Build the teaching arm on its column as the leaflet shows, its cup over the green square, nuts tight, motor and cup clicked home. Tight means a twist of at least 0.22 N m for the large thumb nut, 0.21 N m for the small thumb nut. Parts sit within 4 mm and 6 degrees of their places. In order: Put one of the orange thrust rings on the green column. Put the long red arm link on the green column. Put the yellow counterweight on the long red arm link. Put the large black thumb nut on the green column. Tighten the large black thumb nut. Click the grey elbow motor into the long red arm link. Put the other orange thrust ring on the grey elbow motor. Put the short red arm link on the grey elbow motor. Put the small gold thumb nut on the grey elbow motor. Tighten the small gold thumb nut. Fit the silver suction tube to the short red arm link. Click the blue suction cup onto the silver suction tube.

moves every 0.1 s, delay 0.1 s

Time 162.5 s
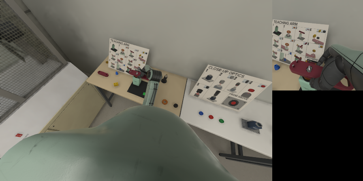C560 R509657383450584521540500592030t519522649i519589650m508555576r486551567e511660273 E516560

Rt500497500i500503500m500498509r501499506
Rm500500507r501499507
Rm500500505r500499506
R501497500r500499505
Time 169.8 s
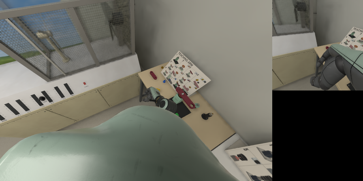C560 R517661330451586512526501597022t519527649i520585650m508553590r487548580e497663238 E516560

B500500569
B500500567
B500500566
B500500564
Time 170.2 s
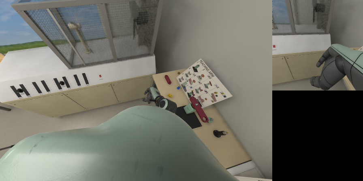C560 R517661330451586512526501597022t519527649i520585650m508553590r487548580e497663238 E516560

B500500562
B500500559
B500500556
B500500553
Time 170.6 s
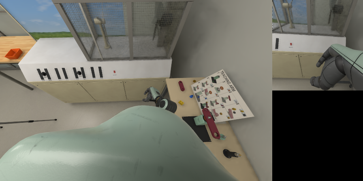C560 R517661330451586512526501597022t519527649i520585650m508553590r487548580e497663238 E516560

B500500550
B500500546
B500500542
B500500538
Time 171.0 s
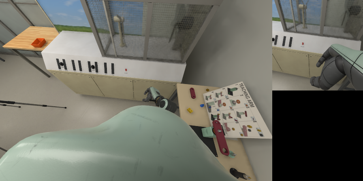C560 R517661330451586512526501597022t519527649i520585650m508553590r487548580e497663238 E516560

R501500500 B500500533
B500500528
B500500524
B500500519
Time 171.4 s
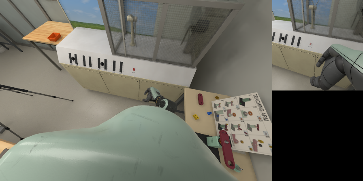C560 R517661330451586512526501597022t519527649i520585650m508553590r487548580e497663239 E516560

B500500514
B500500509
hold
B503500500
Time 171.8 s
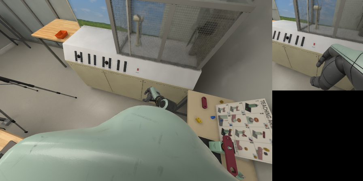C560 R517661330451586512526501597022t519527649i520585650m508553590r487548580e497663239 E516560

B510500499
B518500499
B526500500
B533500500
